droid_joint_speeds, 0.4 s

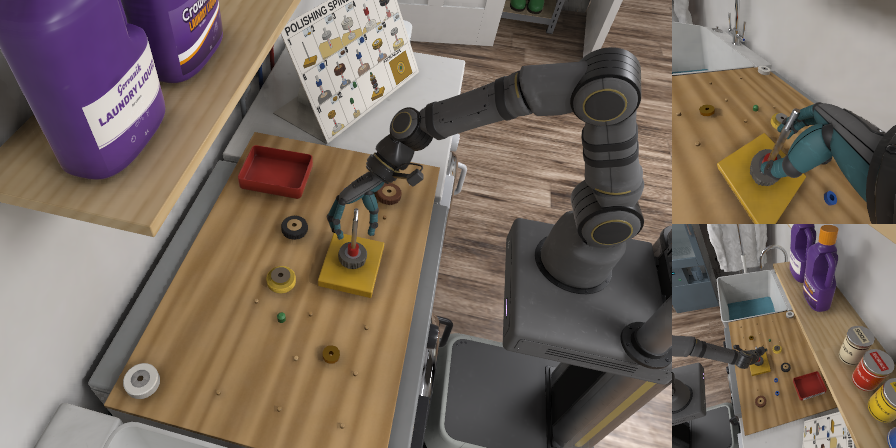R joints -6 15 -12 113 63 42 -61, 492 92 129, -14 41 -90, 95 33 0, 46, tips 13 9 105, 20 68 106, 6 67 105. Torso joints 540. Base. Camera 400 723 902, 13 -63 -76, -97 -23 3

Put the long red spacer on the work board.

[-0.02, 0.18, -0.03, 0.04, 0.29, -0.05, -0.33, 0.51, 0.000, 0.001, 0.000, 0.000, -0.001, -0.002, -0.003, -0.001, 0.000, -0.001, 0.000, 0.000, 0.000]
